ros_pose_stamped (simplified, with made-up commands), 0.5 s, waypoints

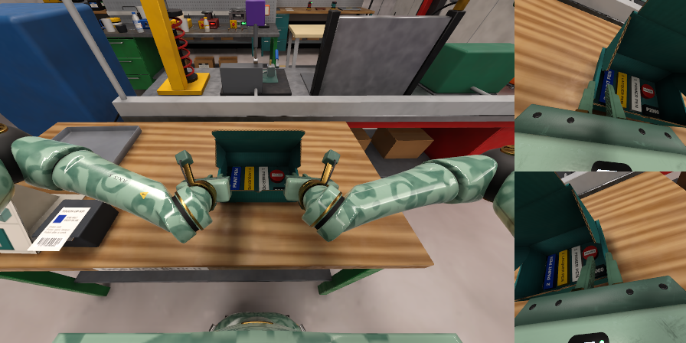R 464 -120 121, 83 0 -56, -5 -100 -8, 20. L 460 119 121, 82 -1 -57, 4 -100 8, 20. Base. Head 0 48. Camera 149 1 501, 66 0 -75, 0 -100 0
right_pose: {position: {x: 0.4636, y: -0.1196, z: 0.1213}, orientation: {x: -0.882, y: 0.041, z: -0.470, w: 0.024}}
right_gripper: {position: 0.0199}
left_pose: {position: {x: 0.4600, y: 0.1186, z: 0.1208}, orientation: {x: 0.884, y: 0.038, z: 0.465, w: 0.024}}
left_gripper: {position: 0.0200}
base: {forward: 0.0000, left: 0.0000, turn_left: 0.000}
head: {pan: 0.001, tilt: 0.843}

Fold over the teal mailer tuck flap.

right_pose: {position: {x: 0.4511, y: -0.1517, z: 0.1457}, orientation: {x: -0.930, y: 0.120, z: -0.262, w: 0.228}}
right_gripper: {position: 0.0239}
left_pose: {position: {x: 0.4657, y: 0.1399, z: 0.1560}, orientation: {x: 0.897, y: -0.207, z: 0.390, w: -0.028}}
left_gripper: {position: 0.0327}
base: {forward: 0.0001, left: -0.0002, turn_left: 0.000}
